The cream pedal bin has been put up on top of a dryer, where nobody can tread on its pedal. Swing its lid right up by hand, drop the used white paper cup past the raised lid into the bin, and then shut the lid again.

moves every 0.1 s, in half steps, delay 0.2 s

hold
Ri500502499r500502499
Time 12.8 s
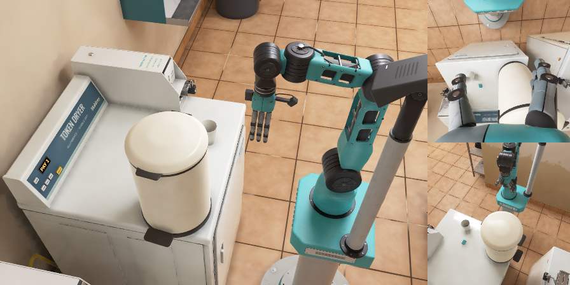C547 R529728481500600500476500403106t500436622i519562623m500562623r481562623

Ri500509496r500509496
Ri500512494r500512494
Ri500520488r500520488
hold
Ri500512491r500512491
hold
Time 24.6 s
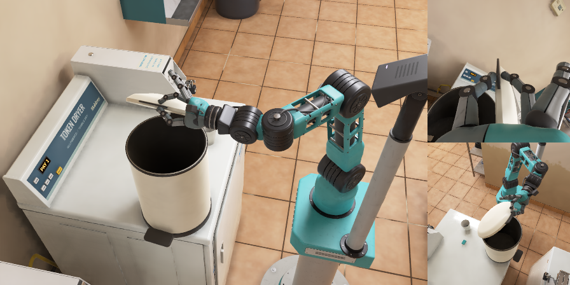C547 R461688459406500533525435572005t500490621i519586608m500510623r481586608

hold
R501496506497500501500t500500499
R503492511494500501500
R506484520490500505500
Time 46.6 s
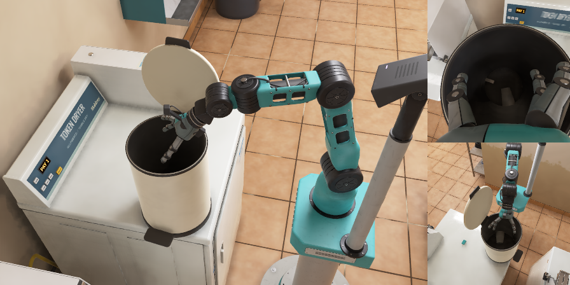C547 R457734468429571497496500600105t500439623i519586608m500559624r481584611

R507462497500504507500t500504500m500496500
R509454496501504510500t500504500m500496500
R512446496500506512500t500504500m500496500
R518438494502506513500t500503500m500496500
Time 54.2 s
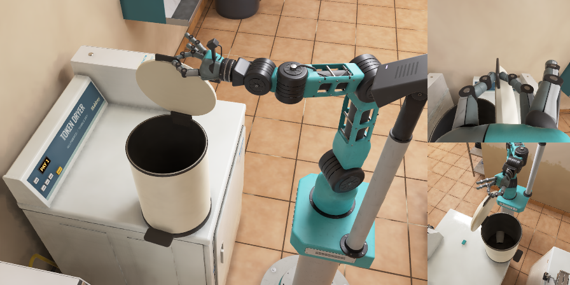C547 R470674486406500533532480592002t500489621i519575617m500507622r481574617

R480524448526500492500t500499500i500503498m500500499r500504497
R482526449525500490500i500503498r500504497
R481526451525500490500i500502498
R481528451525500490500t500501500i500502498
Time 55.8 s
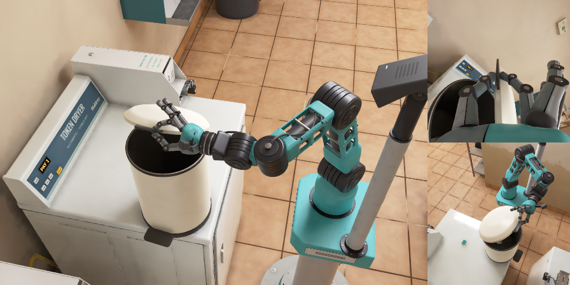C547 R457702447406500533518415550003t500489622i519578615m500507623r481579615

R492552479524500491500t500502500m500498500
R493552481524500491500t500505499i500499501m500493498r500502498
R493550484523500493500i500495503r500499501
R495548485521500492500t500504499i500496503m500496498r500497502
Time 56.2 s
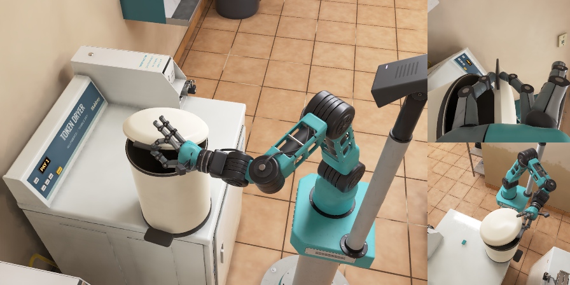C547 R455713442406500533512407534004t500488621i519583612m500507623r481582612

R496546488519500493500t500502499i500496503m500498499r500497503
R498542492516500493500m500499500r500499501
R499538494516500493500t500501500i500499500m500499500r500499500
R499532497515500495500i500502498m500499500r500501499
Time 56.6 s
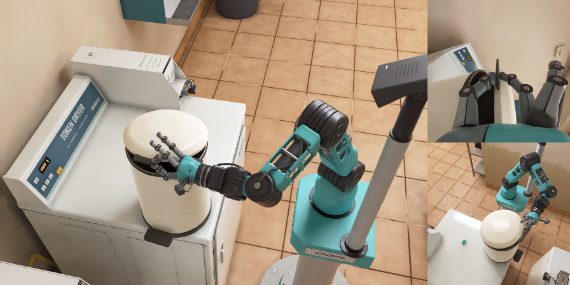C547 R454723439406500533507402519002t500489621i519579615m500506622r481580614

R499530497513500494500t500501500i500504497m500500499r500502498
R499528497512500496500i500505497
R498522499509500496500i500504497m500501500
R498520499508500498500r500502499
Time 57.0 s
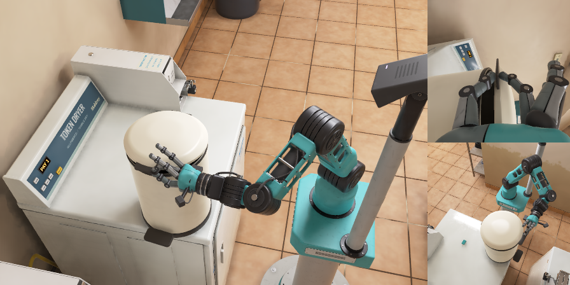C547 R453731438406500533502400508003t500488622i519579614m500506623r481580613

R500514500506500499500t500501500i500502498r500502499
R500512500504500498500
R500508500504500498500r500501499
R498506499i500505496m500502501r500503497
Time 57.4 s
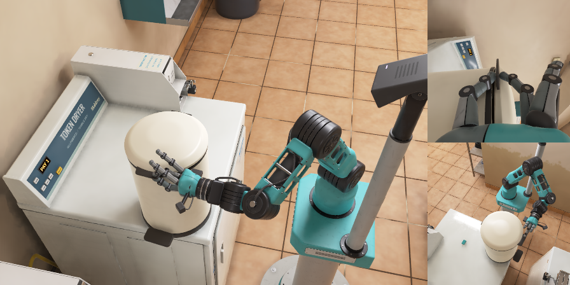C547 R453735437406500533501400502004t500489622i519580614m500507623r481583611

Ri500505496
Ri500505495
Ri500503497m500501500r500502498
hold
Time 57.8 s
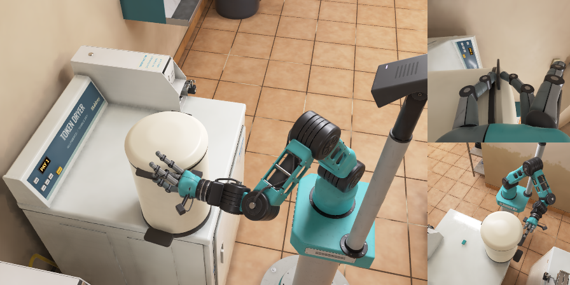C547 R453736437406500533500400500005t500489622i519583611m500509623r481583611

Rt500499500m500501500
Rt500496500i500502498m500505500
Rt500494500m500506500r500502498
hold
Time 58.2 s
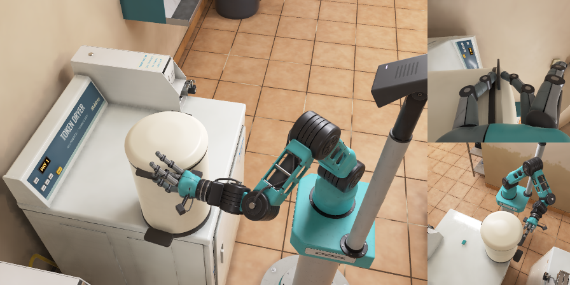C547 R453736437406500533500400500005t500489622i519584611m500509623r481583612

Ri500502498
Rr500502498
Rr500504496
R503500499t500496500i500502498m500504500
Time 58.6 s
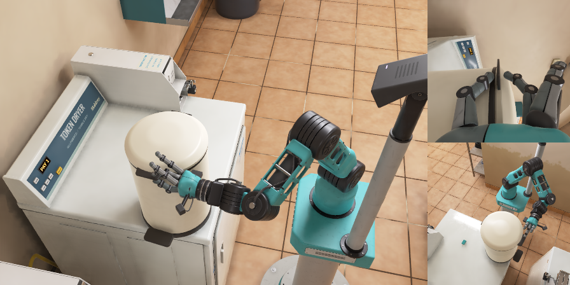C547 R453736437406500533500400500016t500484622i519583611m500515623r481582612

R507500497t500499500m500501500
R513500494t500496500i500502498m500504500
R519500493t500499500i500502498m500501500
R526500488t500496500i500502498m500504500
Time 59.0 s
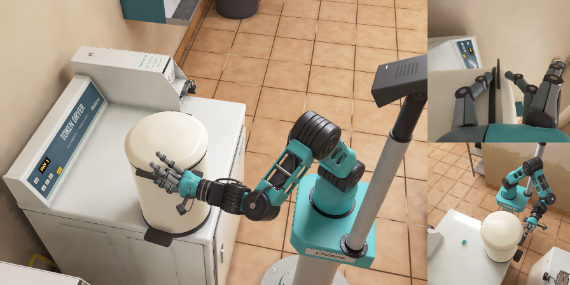C547 R454736437406500533500400500020t500482622i519582612m500517623r481582612

R530498486t500499500m500501500
R534498483t500496500m500504500
R537498483500498500500t500499500m500501500
R540496480500494500500t500496500i500504497m500504500
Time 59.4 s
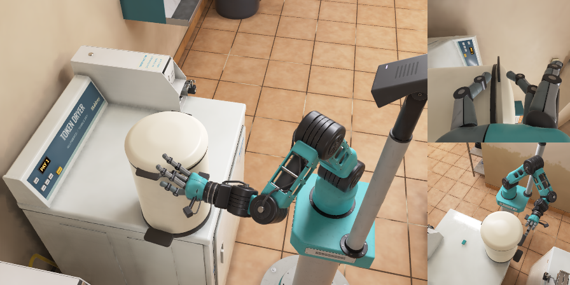C547 R459736435405500533500400500025t500479622i519580614m500520623r481582612

R540494480500490500500t500499500m500501500
R539492479500486500500t500496500m500504500
R537494478500484500500t500499500i500503497m500500499
R536494480500486500500t500496500i500503497m500503500
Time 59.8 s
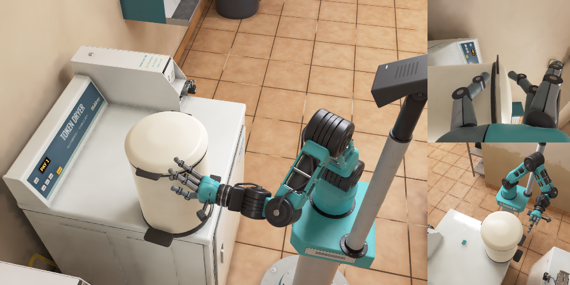C547 R467735431404500529500400500030t500477622i519582613m500522624r481582612

R533492481500488500500t500499500i500503497m500501500
R527492484500492500500t500496499i500502498m500504500
R520494487500494500500t500499500m500501500
R512498491t500496500m500504500
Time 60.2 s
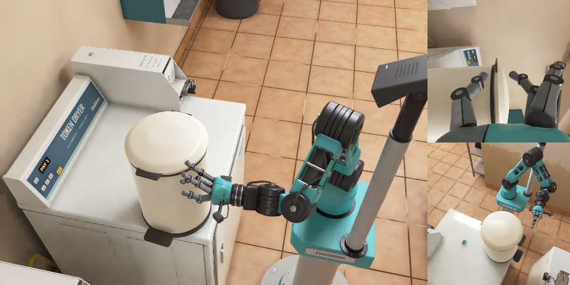C547 R475734426402500519500400500035t500475622i519583612m500524623r481582612

R509496494t500493500i500502498m500506500
R505498496t500490500i500502498m500510500
Rt500488500i500502498m500512500
Rt500487500m500512500
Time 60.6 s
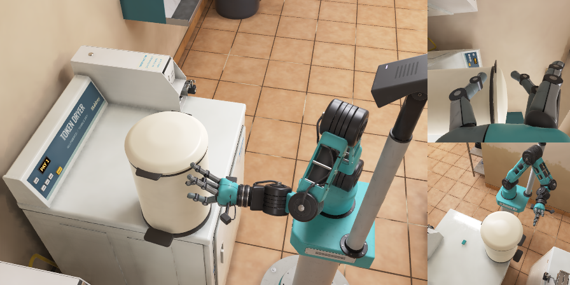C547 R478733424401500516500400500041t500471622i519581613m500527623r481582612

Rt500487500m500512500
Rt500487500i500504497m500512500
Rt500486500m500512500
Rt500487500m500512500
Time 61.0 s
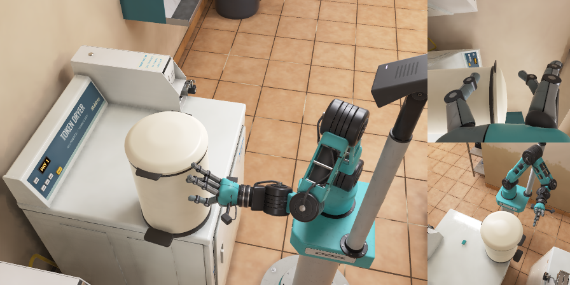C547 R478733424401500516500400500067t500459622i519580614m500541623r481582612

Rt500486499i500503497m500512499
Rt500488499i500503497m500511499
Ri500503497
Ri500502498
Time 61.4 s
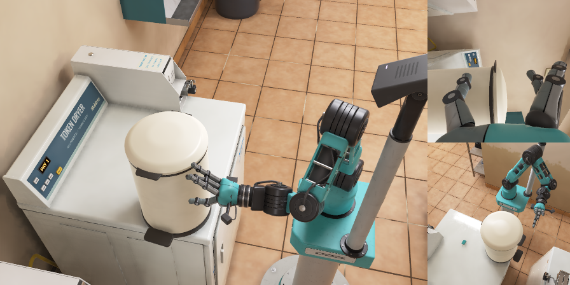C547 R478733424401500516500400500096t500444622i519583611m500555624r481582612

hold
hold
Ri500502498
Ri500504496
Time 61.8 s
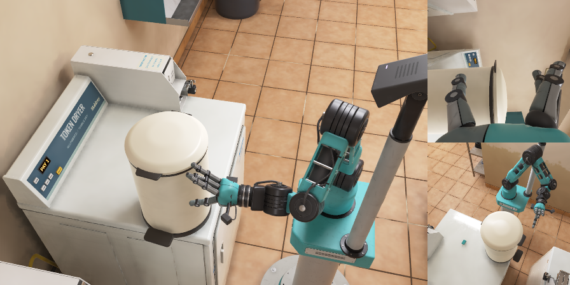C547 R478733424401500516500400500106t500436621i519582612m500562623r481582612

hold
hold
hold
hold
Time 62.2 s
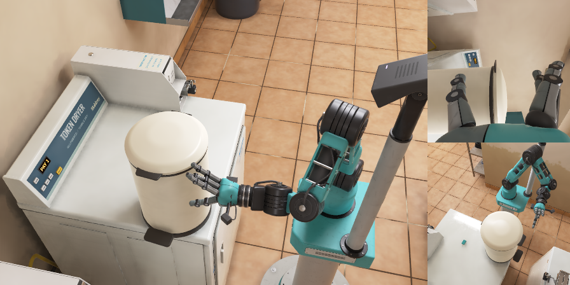C547 R478733424401500516500400500106t500436621i519582612m500562623r481582612

hold
hold
hold
hold
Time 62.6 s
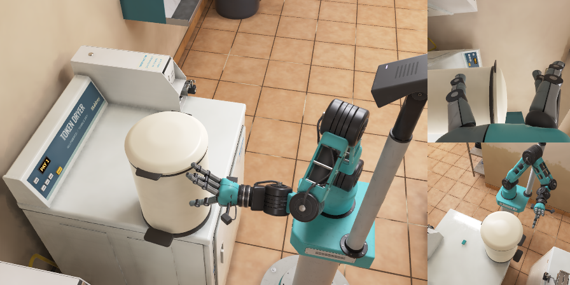C547 R478733424401500516500400500106t500436621i519582612m500562623r481582612

hold
hold
hold
hold
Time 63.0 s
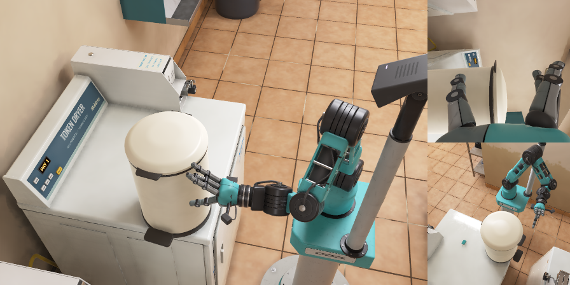C547 R478733424401500516500400500106t500436621i519582612m500562623r481582612

done
